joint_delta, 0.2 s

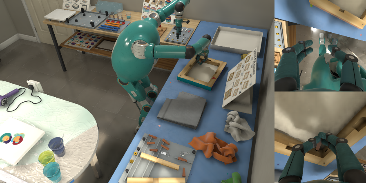R joints 111 22 -82 71 -83 80 54, 499 84 834, -8 5 -100, -95 -30 6, 0, tips 0 -7 145, 12 3 144, -12 10 147. L joints 122 71 -57 136 -56 97 7, 293 137 1052, 0 1 -100, -1 -100 -1, 40, tips 0 29 146, 12 -28 147, -12 -28 147. Torso joints 413. Base. Camera 445 -1629 2027, -22 71 -67, 97 24 -7

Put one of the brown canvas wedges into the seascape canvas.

R500498499502496496504500t500507496i500498499m500491496 L500500500500500500500501t500500500i500500500m500500500 B500500500
